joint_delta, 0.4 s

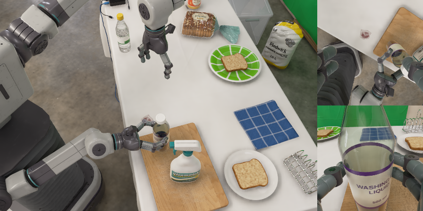R joints 32 -9 -64 82 -18 -26 124, 558 316 130, 61 77 -21, 78 -62 -1, 55, tips 0 -38 146, 12 34 146, -12 35 146. L joints -13 105 38 100 -74 100 4, 472 431 340, -1 0 -100, 97 -26 -1, 91, tips 0 55 146, 12 -54 146, -12 -54 147. Torso joints 198. Camera 843 -110 1046, -32 47 -82, 84 54 -2

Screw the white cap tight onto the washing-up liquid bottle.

R500500500500500500500506t500497500i500503500m500503500 L500501500500500500500501t500500500i500500500m500500500
